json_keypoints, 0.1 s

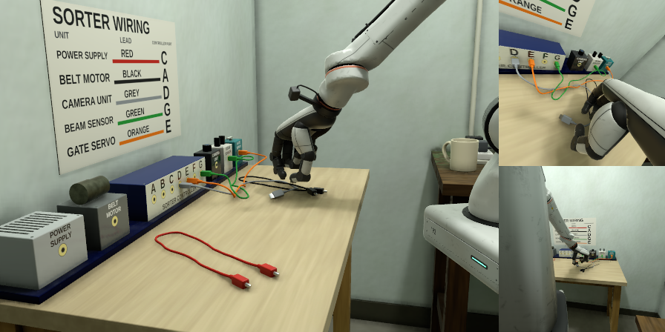R 443 -260 36, 14 6 -99, 37 -93 0, 14, tips 24 42 154, 25 92 156, 9 61 105, -14 57 93, -30 56 85. Base. Camera 642 814 303, -10 -97 -20, -99 10 -3
{"arm": {"points": [426.2, -267.0, 154.8, 436.7, -244.6, 36.1, 449.0, -275.8, 36.1], "thumb": [24.4, 41.7, 154.3], "index": [24.8, 91.9, 156.4], "middle": [8.7, 61.3, 105.0], "ring": [-14.5, 57.0, 93.4], "little": [-30.5, 55.6, 84.5]}, "base": [0.0, 0.0, 0.000]}

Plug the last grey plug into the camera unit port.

{"arm": {"points": [426.0, -267.6, 154.0, 436.9, -245.3, 35.4, 449.0, -276.2, 35.3], "thumb": [24.5, 41.8, 154.3], "index": [24.6, 91.7, 156.2], "middle": [8.5, 61.2, 104.9], "ring": [-14.6, 57.1, 92.8], "little": [-30.1, 55.6, 84.7]}, "base": [0.1, -0.1, 0.000]}
